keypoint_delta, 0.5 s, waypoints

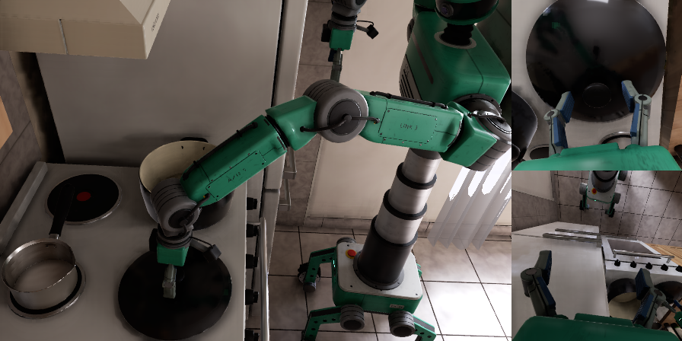R 244 548 1055, 0 100 0, -10 0 -99, 116. L -119 787 561, -5 100 1, -10 0 -99, 76. Camera 846, 5 65 76, 100 -7 0

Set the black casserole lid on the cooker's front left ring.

R500500500500500500500500500 L512437502496499460504499540
